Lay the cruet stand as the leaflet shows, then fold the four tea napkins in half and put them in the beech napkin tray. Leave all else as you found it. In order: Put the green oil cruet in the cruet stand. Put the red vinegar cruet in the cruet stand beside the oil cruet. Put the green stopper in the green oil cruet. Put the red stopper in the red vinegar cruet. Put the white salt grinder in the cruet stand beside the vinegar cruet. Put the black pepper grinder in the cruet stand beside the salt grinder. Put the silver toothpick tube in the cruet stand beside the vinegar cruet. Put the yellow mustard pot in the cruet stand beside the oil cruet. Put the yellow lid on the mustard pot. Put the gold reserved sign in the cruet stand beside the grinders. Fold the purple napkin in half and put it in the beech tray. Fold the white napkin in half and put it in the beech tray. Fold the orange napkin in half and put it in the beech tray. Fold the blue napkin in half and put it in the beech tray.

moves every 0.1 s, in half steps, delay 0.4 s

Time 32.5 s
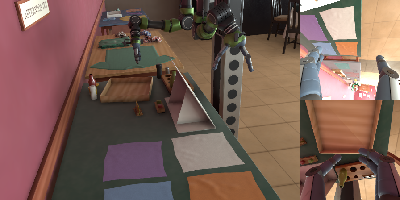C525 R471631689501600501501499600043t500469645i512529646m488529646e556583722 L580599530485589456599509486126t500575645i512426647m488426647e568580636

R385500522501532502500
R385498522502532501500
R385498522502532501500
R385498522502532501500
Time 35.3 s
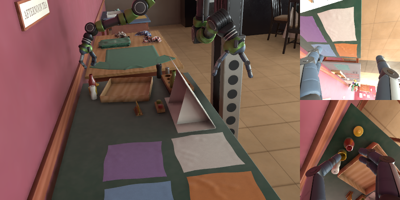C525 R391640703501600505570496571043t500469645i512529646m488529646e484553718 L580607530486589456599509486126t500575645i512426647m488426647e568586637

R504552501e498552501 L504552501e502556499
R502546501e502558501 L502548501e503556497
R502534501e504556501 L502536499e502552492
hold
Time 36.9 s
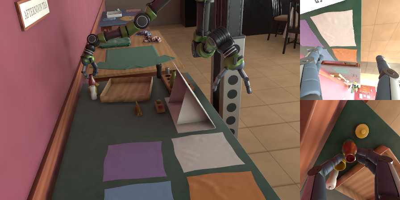C525 R391657703501600505570496571031t500476645i512524646m488524646e486574718 L581624529486589456599509486126t500575645i512426647m488426647e567605636

Rt500505500i500495500m500494500
Rt500505500i500495500m500495500
Rt500499500i500499500m500494500
Rt500502499i500498499m500498499
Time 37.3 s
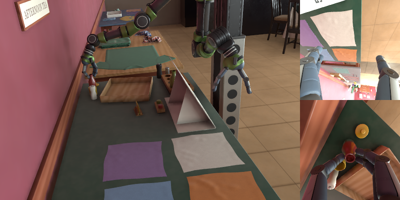C525 R392657703501600505570496571024t500479646i512521647m488520647e486574718 L581624529486589456599509486126t500575645i512426647m488426647e567605636

Rt500509497i500494498m500494498
Rt500516494i500490496m500492496
Rt500513495i500491497
hold
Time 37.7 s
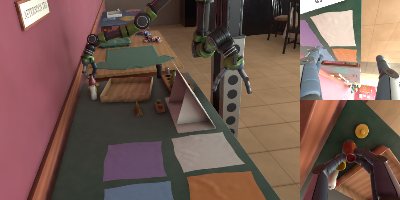C525 R392657703501600505570496571019t500481646i512518647m488515647e486574718 L581624529486589456599509486126t500575645i512426647m488426647e567605636

Ri500490497m500491497
hold
Rt500512496
Ri500489496m500490496
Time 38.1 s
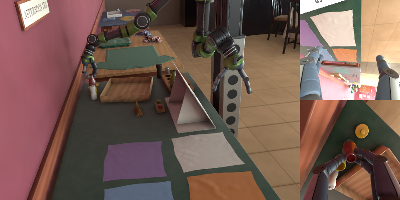C525 R392657703501600505570496571015t500484645i512518647m488514646e486574718 L581624529486589456599509486126t500575645i512426647m488426647e567605636

Rt500512495
Rt500513495
hold
Ri500488496m500489496
R504496499
Rt500514495
hold
R504496501t500514494i500487495
Rt500515494m500488496
Rm500488495
Ri500486495
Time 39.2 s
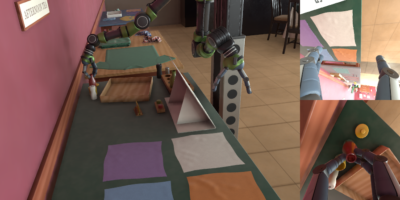C525 R392657703501600505570496571015t500484645i512517647m488514646e486575718 L581624529486589456599509486126t500575645i512426647m488426647e567605636

R502492501 L502496501
R502482501e496480501 L502484501e502484501
R502464501e496462501 L502466501e502466501
R502446499e498446499 L502448501e502450501
R504430499e502444501 L502434501e503444497
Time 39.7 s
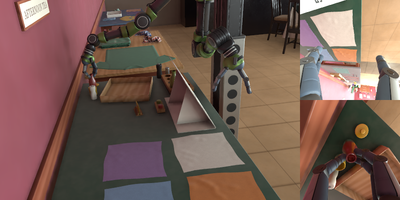C525 R392657703501600505570496571015t500484645i512517647m488514646e486575718 L581624529486589456599509486126t500575645i512426647m488426647e567605636

R504428499e502444501 L504432501e503442497
R504430501e500442500 L504434501e503442497
R504436501e498440501 L502438501e502442499
R502438501e496438501 L502440501e502442499
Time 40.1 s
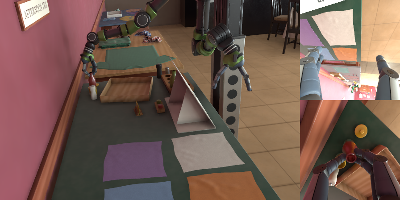C525 R392653703501600505570496571015t500484645i512517647m488514646e486571718 L580619529486589456599509486126t500575645i512426647m488426647e568601636

R502442501e496438501 L502442501e502442501
R502444501e494436500 L502448501e501442502
R502454501e490432499 L502458501e502442507
Re490450499 L502474501e502458507
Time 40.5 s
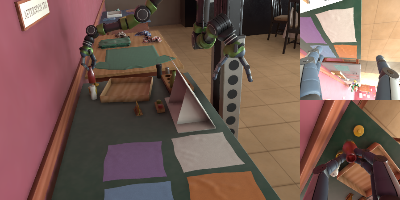C525 R392641703501600505570496571015t500484645i512517647m488514646e487561718 L580608530486589456599509486126t500575645i512426647m488426647e568590635

R504484501
hold
hold
hold
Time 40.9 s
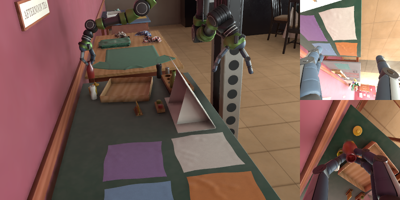C525 R392633703501600505570496571015t500484645i512517647m488514646e487553718 L580600530486589456599509486126t500575645i512426647m488426647e568583636

R519498499500494500500
R538498497498488499500
R566500495498480499500 L504498501
R587500494498476499500
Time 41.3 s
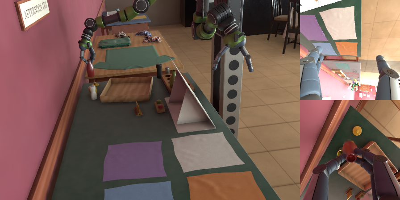C525 R392632703501600505570496571015t500484645i512517647m488514646e486550718 L580599530486589456599509486126t500575645i512426647m488426647e568580636

R602500495498472499500
R608502494498470499500
R608502494498468499500
R608504494498468499500
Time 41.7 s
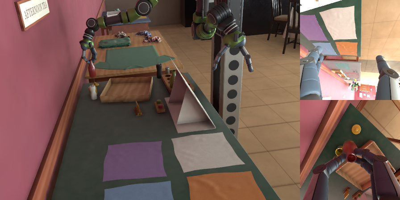C525 R396632702501600504566496575015t500484645i512517647m488514646e491556718 L580599530486589456599509486126t500575645i512426647m488426647e568580636

R606502494498468499500
R608502494499468498500
R608502494499468498500
R608504494497468497500
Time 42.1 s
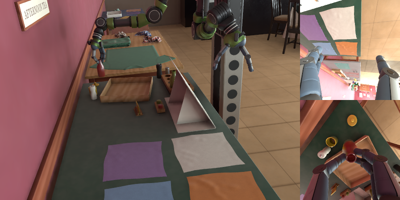C525 R414632701500600504552497586015t500484645i512517647m488514646e511571720 L581599530486589456599509486126t500575645i512426647m488426647e568580636

R607504492496468499500
R606502494496468499500
R607502492498468499500
R608502494499468498500
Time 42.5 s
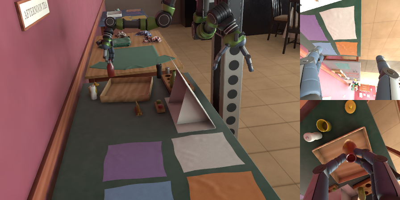C525 R429633701500600503538497593015t500484645i512517647m488514646e522576720 L580599530486589456599509486126t500575645i512426647m488426647e568580636

R608504494499468498500
R606504494499468498500
R607504492499468498500
R607502492498468499500
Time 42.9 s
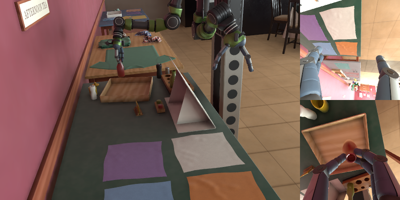C525 R447634699499600501519499598015t500484645i512517647m488514646e539581721 L580599530486589456599509486126t500575645i512426647m488426647e568580636

R607502490498466499500
R607504490498466499500
R607504490501466498500
R605504489501466498500
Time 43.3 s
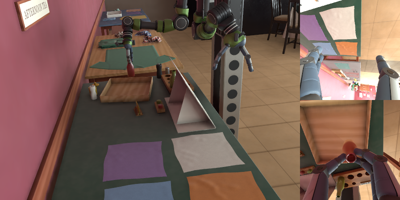C525 R462635698500600501503499600015t500484645i512517647m488514646e549583722 L580599530486589456599509486126t500575645i512426647m488426647e568580636

R606504487501466498500
R606504487498466499500
R606506487498466499500
R606506487500466500500
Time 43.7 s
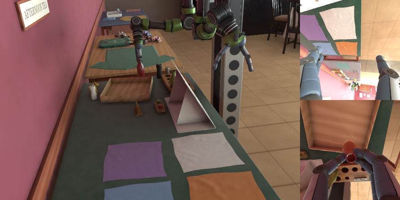C525 R479635697500600500485500599015t500484645i512517647m488514646e562583723 L580599530486589456599509486126t500575645i512426647m488426647e568580636

R606506487501466498500
R606504487501466498500
R604506487500466500500
R602510486500466500500
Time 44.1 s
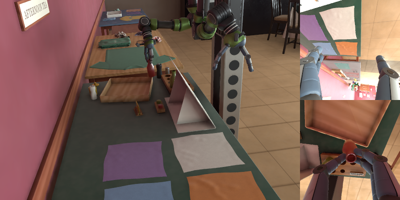C525 R496636695500600500467500594015t500484645i512517646m488514646e575581725 L580599530486589456599509486126t500575645i512426647m488426647e568580636

R594524486501466504500
R583540489502468507500
R563548491503472511500
R546546493503478511500
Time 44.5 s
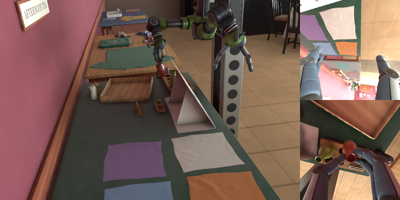C525 R512637692500600500449500586015t500484645i512517647m488514646e586578730 L581599530486589456599509486126t500575645i512426647m488426647e568580636

R526532495
hold
hold
hold
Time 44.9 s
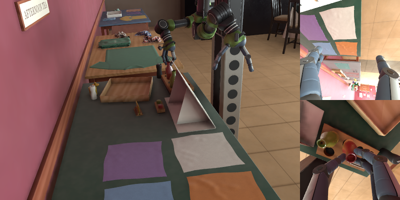C525 R526642690496600501435497576015t500484645i512517647m488514646e594574739 L581599530485589456599509486126t500575645i512426647m488426647e568580636

hold
hold
hold
R500500500
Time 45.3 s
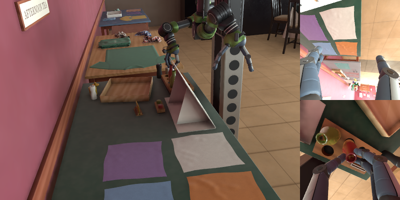C525 R529646690493600502431493572015t500484645i512517647m488514646e594573743 L581599530485589456599509486126t500575645i512426647m488426647e568580636

R498502499
hold
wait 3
R499500502
R499504502499500502500
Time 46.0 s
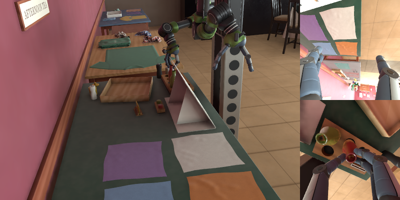C525 R529647690493600502431494572015t500484645i512517647m488514646e594573743 L581599530485589456599509486126t500575645i512426647m488426647e568580636

hold
R499504502
R499502502499500502500
hold
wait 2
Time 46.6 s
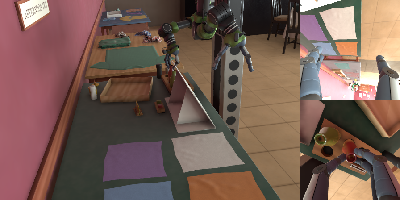C525 R529648690492600502431493572015t500484645i512517647m488514646e594573743 L581599530485589456599509486126t500575645i512426647m488426647e568580636

R500502500
R499504502
R499506502
R499508502
R500508500
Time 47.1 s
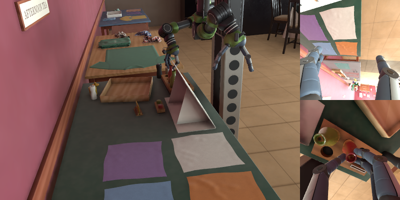C525 R528648690491600501431493572015t500484645i512517647m488514646e595573743 L581599530485589456599509486126t500575645i512426647m488426647e568580636

R500508500
R500508500
R500510500
R500512500
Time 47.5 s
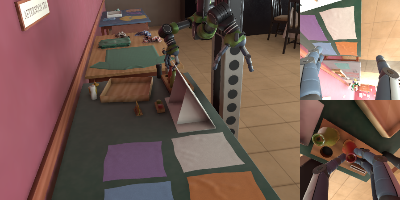C525 R528649690491600501431493572015t500484645i512517647m488514646e594573743 L581599530485589456599509486126t500575645i512426647m488426647e568580636

R502514501
R502514501
R502514501
R500512500
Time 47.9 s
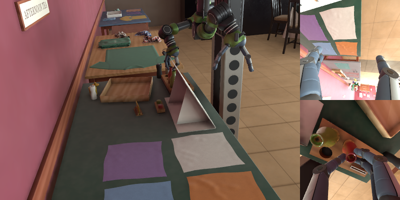C525 R528650690491600501431493572015t500484645i512517647m488514646e594573743 L581599530485589456599509486126t500575645i512426647m488426647e568580636

R500512500
hold
R500506500
hold
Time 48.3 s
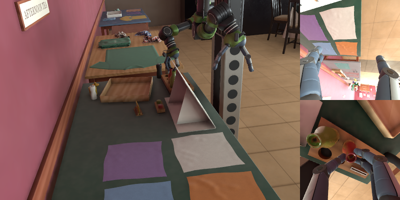C525 R528653690491600501431493572015t500484645i512517647m488514646e594574742 L581599530485589456599509486126t500575645i512426647m488426647e568580636

hold
hold
Rt500507497i500492497m500494498
Rt500499500i500499500m500499500
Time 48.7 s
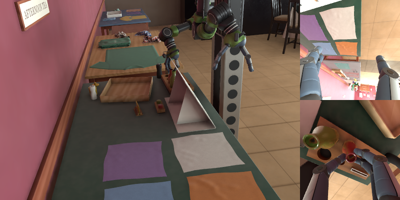C525 R528654690491600501431493572016t500483645i512517647m488514646e593574742 L581599530485589456599509486126t500575645i512426647m488426647e568580636

Rt500499500i500502500m500501500
Rt500498500i500503500m500503500
Rt500497500i500504500m500504500
Rt500492500i500508500m500509500
Rt500490500i500509500m500511500
Rt500493500i500505500m500508500
hold
Rt500499500
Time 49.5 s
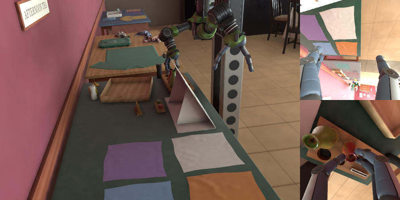C525 R528654690491600501431493572022t500480645i512521647m488518647e593574742 L581599530485589456599509486126t500575645i512426647m488426647e568580636

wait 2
R499482502t500498500i500502500m500502500
R499462502
R493438502t500498500m500502500
R484426499501504498500
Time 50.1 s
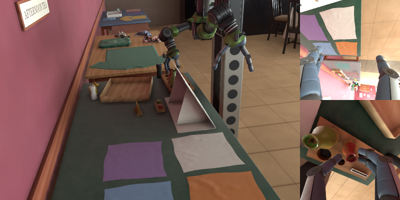C525 R528654690491600501431493572038t500472645i512528647m488527647e593574742 L581599530485589456599509486126t500575645i512426647m488426647e568580636

R458438494499508496500
R431460486499514496500
R408484479498518493500
R395500475498522493500
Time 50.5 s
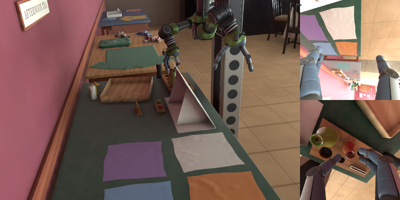C525 R528648690491600501431493572042t500470645i512529647m488529647e594573742 L581599530485589456599509486126t500575645i512426647m488426647e568580636

R389506473498522491500
R390510472498520493500
R399510462498516493500
R412512451
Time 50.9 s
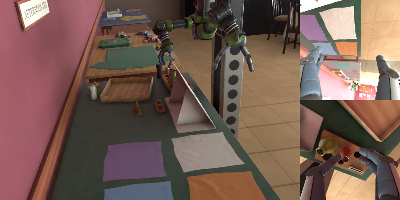C525 R515642687495600501438496578043t500470645i512529647m488529647e586578735 L581599530485589456599509486126t500575645i512426647m488426647e568580636

R432514434499502496500
R448518420499496498500
R466520404498488499500
R477522395500482500500
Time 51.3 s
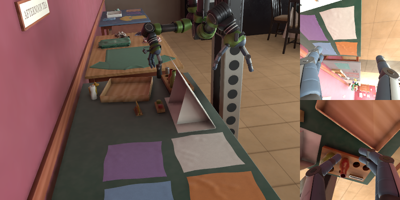C525 R500644683499600500445499583043t500470645i512529647m488529647e574581729 L580599530485589456599509486126t500575645i512426647m488426647e568580636

R485522389500480500500
R488524386500478500500
R490524386498478501500
R494524388498476501500
